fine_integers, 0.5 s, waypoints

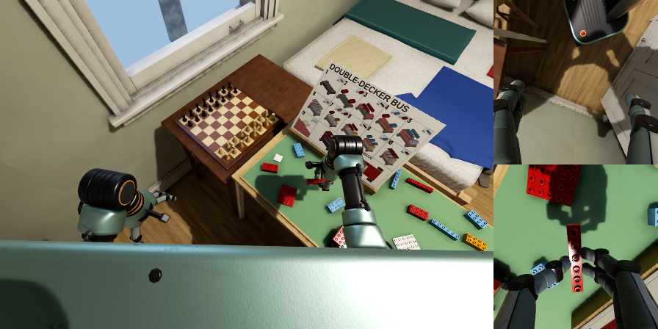R 449 -264 100, 1 -1 -100, 100 0 1, 9, tips 0 -13 144, 12 13 146, -12 13 146. L 258 257 241, 0 0 -100, -93 36 0, 126, tips 0 75 145, 12 -74 147, -12 -74 147. Base. Camera 116 2 862, 46 1 -89, 2 -100 0
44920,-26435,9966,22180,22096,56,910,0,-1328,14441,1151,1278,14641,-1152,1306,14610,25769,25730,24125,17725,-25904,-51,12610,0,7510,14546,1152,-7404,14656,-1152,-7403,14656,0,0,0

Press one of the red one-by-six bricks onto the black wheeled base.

26008,-33278,11608,27184,15060,185,0,0,1373,12938,1152,-1010,13507,-1151,-868,13544,25772,25695,24145,17730,-25912,-63,12610,0,7513,14545,1152,-7405,14655,-1152,-7405,14655,6,0,3
